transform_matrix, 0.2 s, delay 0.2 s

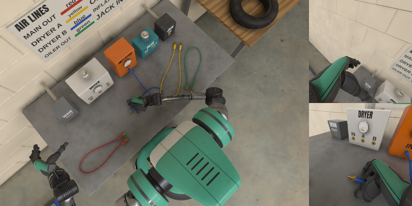R 425 -17 11, -7 53 -84, 99 13 0, 13, tips 18 27 107, 17 67 108, 6 44 74, -10 40 67, -22 39 60. L 421 360 490, 62 -47 -62, -60 -80 1, 96, tips 15 12 123, 21 -106 124, 4 -106 125, -13 -107 122, -28 -104 102. Base. Camera 119 87 1347, 17 -17 -97, -68 -74 1
right matrix: -0.113 0.991 -0.067 0.425 0.836 0.131 0.532 -0.017 0.536 0.004 -0.844 0.011; gripper: 0.013; thumb: 0.018 0.027 0.107; index: 0.017 0.067 0.108; middle: 0.006 0.044 0.074; ring: -0.010 0.040 0.067; little: -0.022 0.039 0.060
left matrix: 0.507 -0.595 0.624 0.421 -0.361 -0.804 -0.473 0.360 0.783 0.014 -0.622 0.490; gripper: 0.096; thumb: 0.015 0.012 0.123; index: 0.021 -0.106 0.124; middle: 0.004 -0.106 0.125; ring: -0.013 -0.107 0.122; little: -0.028 -0.104 0.102
base: 0.000 0.000 0.000

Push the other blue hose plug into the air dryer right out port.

right matrix: -0.110 0.992 -0.065 0.424 0.837 0.127 0.532 -0.010 0.536 0.004 -0.844 -0.004; thumb: 0.017 0.026 0.107; index: 0.017 0.066 0.108; middle: 0.006 0.043 0.074; ring: -0.010 0.040 0.066; little: -0.021 0.039 0.059
left matrix: 0.506 -0.595 0.624 0.421 -0.361 -0.803 -0.473 0.360 0.783 0.014 -0.622 0.490
